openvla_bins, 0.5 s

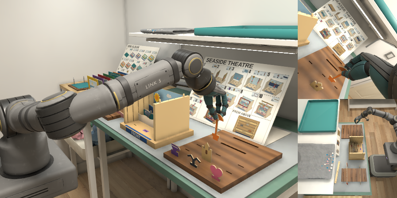R 198 49 761, 15 93 35, 79 -32 51, 0, tips 13 37 104, 17 48 106, 4 48 106. Base. Camera 445, -2 -96 -29

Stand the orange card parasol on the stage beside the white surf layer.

84 64 184 128 129 127 0 128 128 128 128 128 128 128 128 128 128 128 128
